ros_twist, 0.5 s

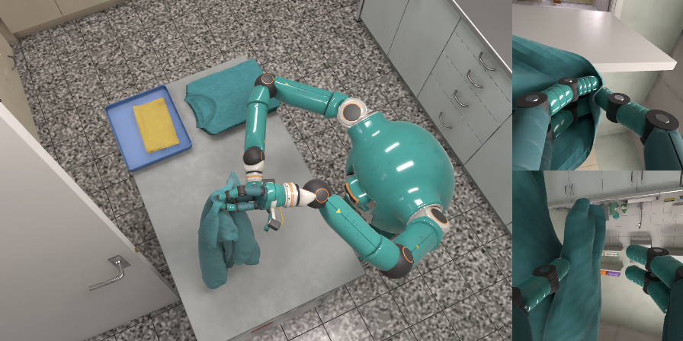R 545 -13 276, 40 90 -17, -91 40 1, 55, tips 0 -37 146, 12 35 147, -12 35 147. L 645 28 755, 93 -28 24, -23 7 97, 0, tips 0 4 142, 12 -7 145, -12 -8 145. Base. Camera 731 415 1794, -16 -37 -92, -90 43 -1

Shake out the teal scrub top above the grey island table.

right_twist: {linear: {x: 0.000, y: 0.000, z: 0.000}, angular: {x: 0.00, y: 0.00, z: 0.00}}
right_gripper: {position: 0.055}
right_thumb: {thumb_x: 0.000, thumb_y: 0.000, thumb_z: 0.000}
right_index: {index_x: 0.000, index_y: 0.000, index_z: 0.000}
right_middle: {middle_x: 0.000, middle_y: 0.000, middle_z: 0.000}
left_twist: {linear: {x: 0.000, y: 0.000, z: 0.000}, angular: {x: 0.00, y: 0.00, z: 0.00}}
left_gripper: {position: 0.000}
left_thumb: {thumb_x: 0.000, thumb_y: 0.000, thumb_z: 0.000}
left_index: {index_x: 0.000, index_y: 0.000, index_z: 0.000}
left_middle: {middle_x: 0.000, middle_y: 0.000, middle_z: 0.000}
cmd_vel: {linear: {x: 0.000, y: 0.000}, angular: {z: 0.000}}
